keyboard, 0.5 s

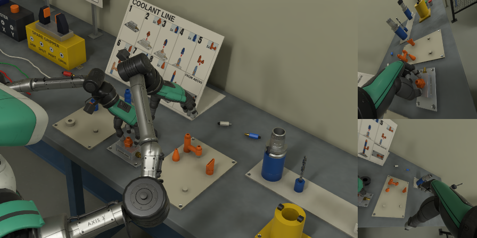R 1 972 1247, 0 100 0, 86 0 50, 96, tips 15 -12 123, 21 106 124, 4 106 125, -13 107 122, -28 104 102. L -120 1195 1408, 0 100 0, -98 0 22, 15, tips 7 -26 125, 23 -69 126, 7 -43 70, -10 -40 64, -22 -40 57. Camera 1249, 2 62 79, 100 -3 0

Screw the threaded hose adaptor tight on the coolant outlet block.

L> x15 thumb 2 -15 -2 index -1 15 -2
